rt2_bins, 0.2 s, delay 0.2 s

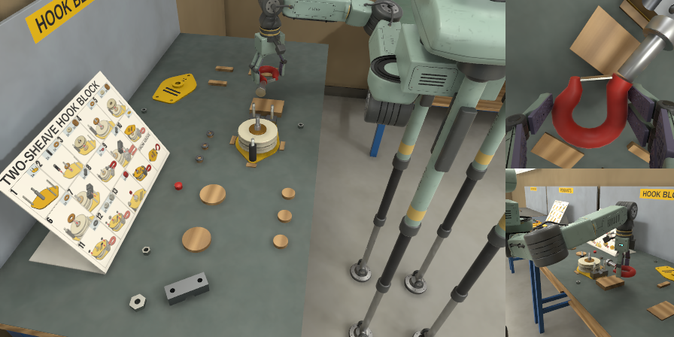R 582 -263 938, 0 0 -100, 80 60 0, 88. Base. Camera 421 901 1603, 13 -72 -68, -98 -18 0

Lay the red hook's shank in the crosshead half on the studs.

0 123 149 122 128 128 128 102 128 128 128
